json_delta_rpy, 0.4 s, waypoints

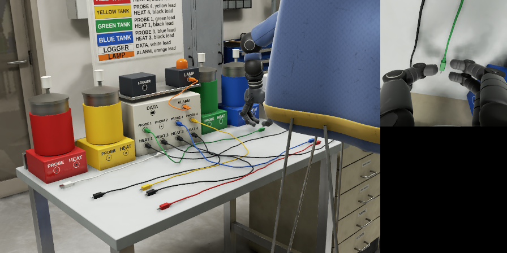R 678 -696 29, -3 -17 -98, 100 -3 -2, 23, tips 0 -23 158, 15 22 160, -15 22 160. Base. Camera -270 896 575, 62 -73 -28, -77 -64 -3

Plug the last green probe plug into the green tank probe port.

{"arm": {"position": {"x": 0.2, "y": -1.1, "z": -23.8}, "thumb": {"thumb_x": 0.0, "thumb_y": 0.2, "thumb_z": 0.4}, "index": {"index_x": 0.0, "index_y": -0.2, "index_z": -0.1}, "middle": {"middle_x": 0.0, "middle_y": -0.5, "middle_z": 0.1}}}
